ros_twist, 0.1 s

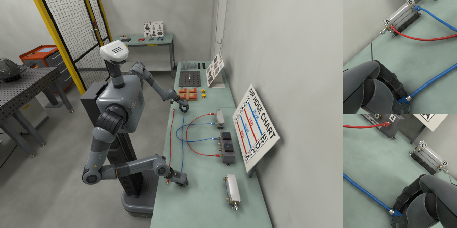R 383 -256 16, 0 0 -100, 100 2 0, 8, tips 17 34 123, 25 58 124, 6 58 124, -13 40 64. L 368 448 17, 0 0 -100, -100 -2 0, 9, tips 16 -32 124, 24 -58 124, 6 -57 125, -13 -40 66. Base. Camera 458 -773 1012, -13 76 -64, 99 11 -8

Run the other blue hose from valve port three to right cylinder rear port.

right_twist: {linear: {x: 0.000, y: 0.000, z: 0.000}, angular: {x: 0.00, y: 0.00, z: 0.00}}
right_gripper: {position: 0.000}
right_thumb: {thumb_x: 0.000, thumb_y: 0.000, thumb_z: 0.000}
right_index: {index_x: -0.009, index_y: -0.006, index_z: -0.001}
right_middle: {middle_x: 0.000, middle_y: -0.010, middle_z: -0.004}
right_ring: {ring_x: 0.000, ring_y: 0.000, ring_z: -0.013}
left_twist: {linear: {x: 0.000, y: 0.000, z: 0.000}, angular: {x: 0.00, y: 0.00, z: 0.00}}
left_gripper: {position: 0.000}
left_thumb: {thumb_x: -0.010, thumb_y: 0.005, thumb_z: 0.010}
left_index: {index_x: 0.000, index_y: 0.000, index_z: 0.000}
left_middle: {middle_x: 0.000, middle_y: 0.000, middle_z: 0.000}
left_ring: {ring_x: 0.000, ring_y: -0.001, ring_z: -0.011}
cmd_vel: {linear: {x: 0.000, y: 0.000}, angular: {z: 0.00}}
